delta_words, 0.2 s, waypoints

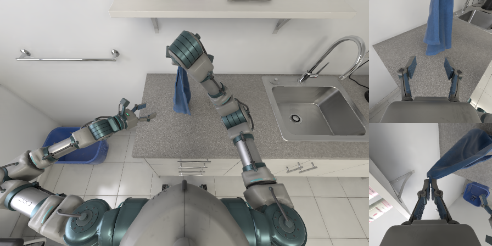R -25 371 510, -13 63 77, -12 76 -64, 2. L -166 576 398, 66 36 66, 71 0 -70, 65. Base. Head 0 60. Camera 1675, 0 87 50, 100 0 0

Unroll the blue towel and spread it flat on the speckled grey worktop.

R right 2 tipaway 0 close 2 L right 2 B500500500 E500500
